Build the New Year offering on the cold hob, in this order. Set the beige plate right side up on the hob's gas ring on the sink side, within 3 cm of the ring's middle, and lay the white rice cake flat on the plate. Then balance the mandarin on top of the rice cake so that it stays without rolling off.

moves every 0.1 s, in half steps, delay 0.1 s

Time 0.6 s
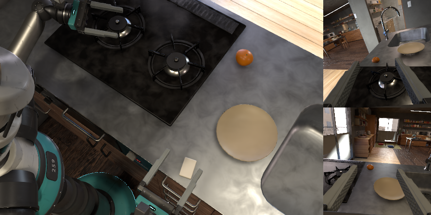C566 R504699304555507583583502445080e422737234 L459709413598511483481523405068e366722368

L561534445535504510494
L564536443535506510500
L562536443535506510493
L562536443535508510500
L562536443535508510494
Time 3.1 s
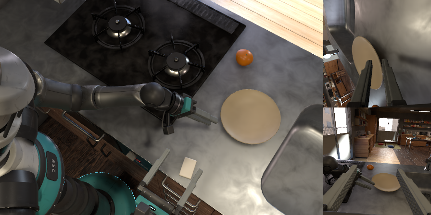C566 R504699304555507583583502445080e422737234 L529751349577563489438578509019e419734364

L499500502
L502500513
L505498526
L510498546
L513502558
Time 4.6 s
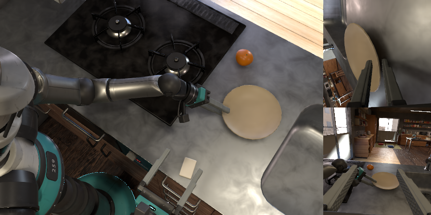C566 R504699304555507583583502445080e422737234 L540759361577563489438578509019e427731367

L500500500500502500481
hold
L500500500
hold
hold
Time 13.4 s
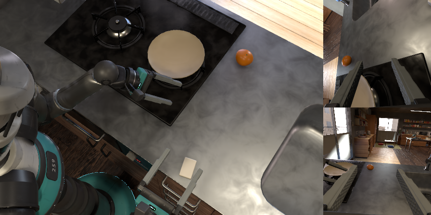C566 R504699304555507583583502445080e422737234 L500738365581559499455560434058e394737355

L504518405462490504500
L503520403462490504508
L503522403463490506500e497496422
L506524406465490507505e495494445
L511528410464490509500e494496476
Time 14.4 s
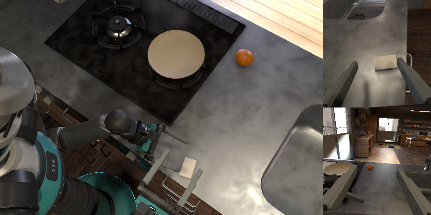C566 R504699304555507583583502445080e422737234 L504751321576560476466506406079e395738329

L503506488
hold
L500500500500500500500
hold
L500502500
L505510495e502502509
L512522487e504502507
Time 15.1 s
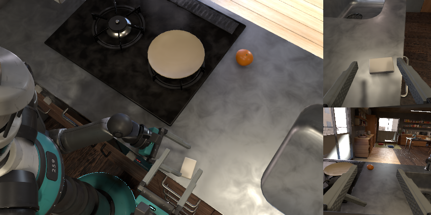C566 R504699304555507583583502445080e422737234 L505752318576560474467500406079e396738328

L517532484498498499500e506500500
L519536485
L516530488
L512520493
L507514496
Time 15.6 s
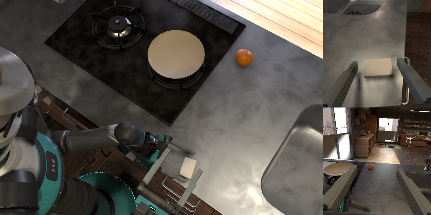C566 R504699304555507583583502445080e422737234 L510760314576560474467500405079e398738328

L504510499
hold
hold
L500500500500500500478
hold
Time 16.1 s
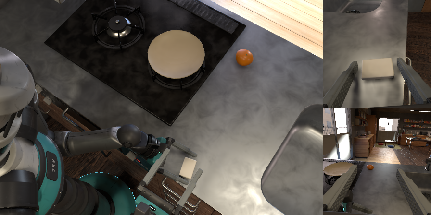C566 R504699304555507583583502445080e422737234 L511762314576560474467500406079e398738328

hold
hold
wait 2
L500498500500500500495
L499486502
L500472506
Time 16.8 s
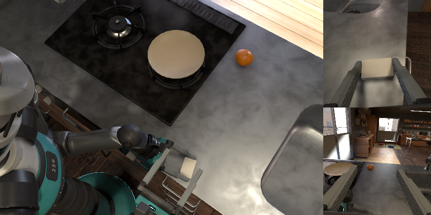C566 R504699304555507583583502445080e422737234 L511762314576560474467500406061e398738328

L500460515
L498454520
L498462520
L499474516e508502517
L500486508e502502513
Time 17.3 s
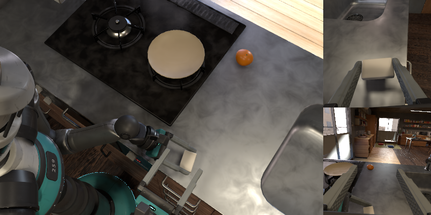C566 R504699304555507583583502445080e422737234 L510753317576560474467500406061e401738329

Le501502504
L500500500
hold
hold
hold
L499492516500496500500
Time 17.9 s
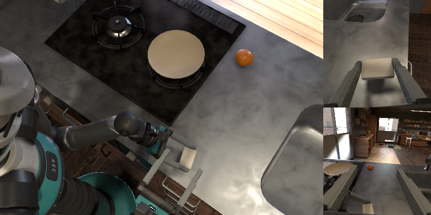C566 R504699304555507583583502445080e422737234 L510751318576560474467500406061e401739331

L498484535500490500500
L496472557500484500500e502498492
L495464577500478500500e507498491
L494460594500474500500e514502502
L493460604502472501500e523502500
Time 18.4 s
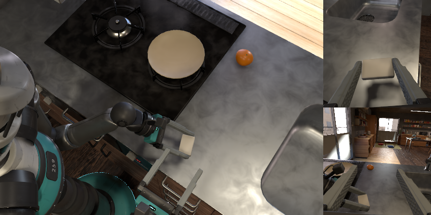C566 R504699304555507583583502445080e422737234 L510745330578559482478500402061e402738330

L492464610502470501500
L491470614500468500500
L489478618500468500500e528500510
L489486618502468501500e534498504
L490494616502470501500
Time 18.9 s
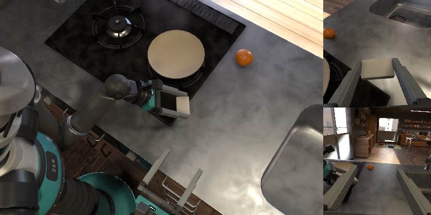C566 R504699304555507583583502445080e422737234 L507736360580559504506499400061e409739332

L489498618502470501500e535498514
L489500620500468500500e542496512
L488504615500470500500e539494517
L488514609502474501500e538492513
L489526599502478501500e529494515
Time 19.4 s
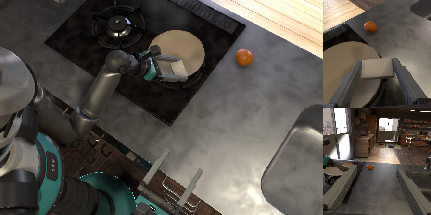C566 R504699304555507583583502445080e422737234 L505736392576560526533500406061e419738336

L492534573500486500500
L495534548
L496528528502498501500
L498520516
L500510506
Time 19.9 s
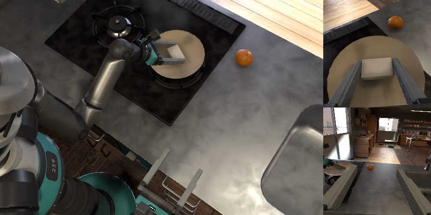C566 R504699304555507583583502445080e422737234 L503744410572560535543500410061e422737341

L499504502
hold
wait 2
L500502500
L500504500499500498500
L500506500
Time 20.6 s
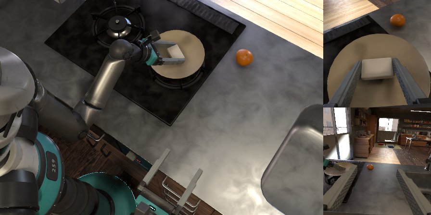C566 R504699304555507583583502445080e422737234 L503745411572560535543501410061e421737341

L500508500
L500508500500498500500
L500508500
L500508500
L500510500
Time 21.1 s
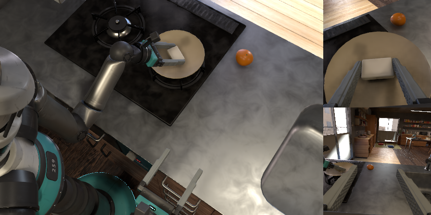C566 R504699304555507583583502445080e422737234 L503747411572559535544500410061e421738340

L500510500
L500500500
hold
hold
hold
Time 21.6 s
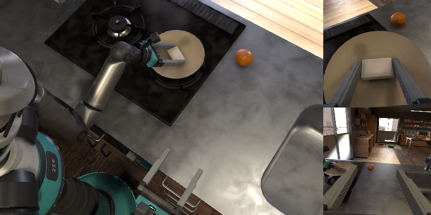C566 R504699304555507583583502445080e422737234 L503748411572559536544500410061e421738340

hold
hold
L500500500500500500516
hold
hold
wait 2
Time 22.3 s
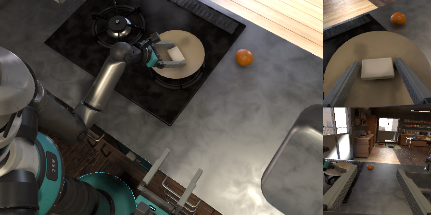C566 R504699304555507583583502445080e422737234 L503748411572559536544500410077e421738340

hold
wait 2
L495486496
L487470494
L482454491
L486446490
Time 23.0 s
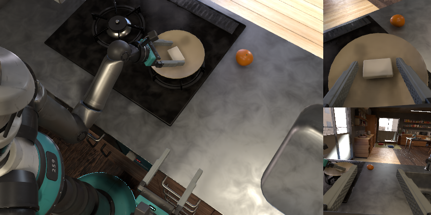C566 R504699304555507583583502445080e422737234 L501744410572559536544500410077e421737340

L519442493499498504500e558484502
L557444496496496505500e590470507
L582450496496494507500
L587456500496494507500
L591460501496494505500e586448512
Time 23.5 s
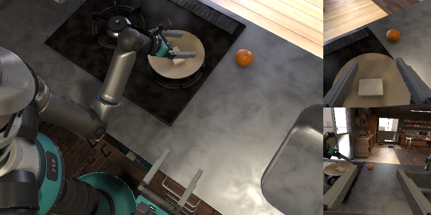C566 R504699304555507583583502445080e422737234 L512729409569563537547500412077e436732341

L595464502498494506500e584440503
L596470500498494506500
L596480500496494505503
L596498500496492505500e559438506
L594512500496494505500e556434499
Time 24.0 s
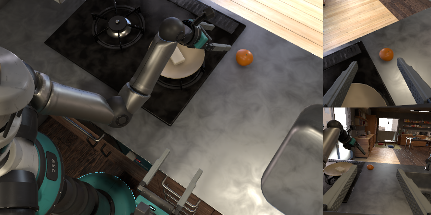C566 R504699304555507583583502445080e422737234 L538721410563568539553500415080e457717344

L578522497496496505500e541444503
L559524498497496503500e527458506
L537522500499496502500e518472503
L523516498e510482501
L511508499e504492499
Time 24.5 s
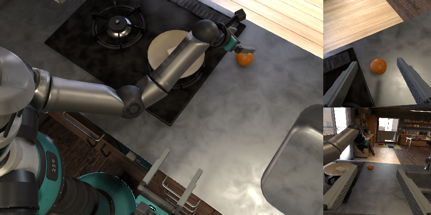C566 R504699304555507583583502445080e422737234 L554726409558571539556500417080e468703345

hold
hold
hold
R500504500 L500506500
R500516500e500516500 L500516500e499514502
R500532500e500534500 L499532502e500532500
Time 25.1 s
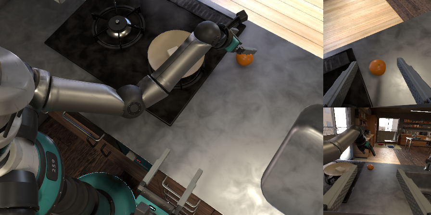C566 R504699304555507583583502445080e422737234 L555727409559571540556500417080e468702345

R500546500e498542499 L499546502e500544500
R500554500e492542498 L500554500e498546501
R500548500e496542499 L500548500e498544499
R500542500e500542500 L500542500e500542500
R500540500e500542500 L500540500e500540500
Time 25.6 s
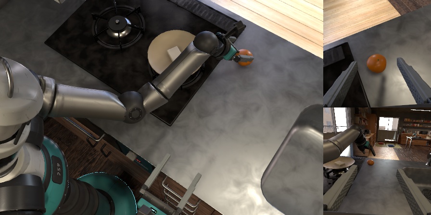C566 R504711304555507583583503445080e421747233 L555739409558571540556500417080e468713345

R500540500e502540501 L500540500e500540500
R500532500e506540502 L500532500e502538501
R500520500e512534503 L500520500e504528501
L500506500
R500500500
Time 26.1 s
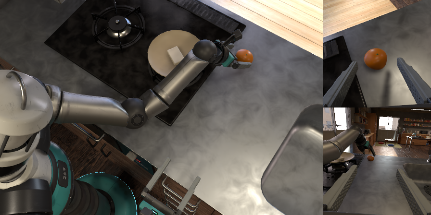C566 R504720304555507583583502445080e422758234 L555748409558571540556500417080e468723345

hold
hold
hold
L505512505
L511524512
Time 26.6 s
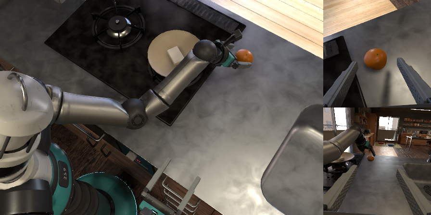C566 R504720304555507583583502445080e422758234 L555748409559571540556500417080e468723345

L520536518e507484519
L523544521e515470519
L524542519e514466523
L521534514500500500500e512468524
L514524510e509470519
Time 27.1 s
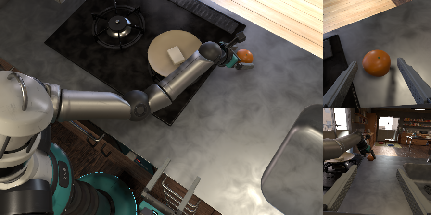C566 R504720304555507583583502445080e422758234 L560757414558571539556500417080e470718350

L511516505e508474515
L508508502e507480510
L506506502e504486509
Le502492507
L500502500
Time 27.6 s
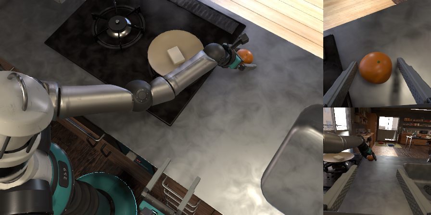C566 R504720304555507583583502445080e422758234 L563762416558571539556500417080e472711354

hold
L500500500500500500474
L500500500
hold
hold
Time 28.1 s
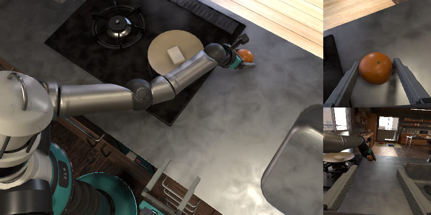C566 R504720304555507583583502445080e422758234 L563762416558571540556500417062e472711354

hold
hold
L500498500
L498488499
L496474501500500500496
L488460499
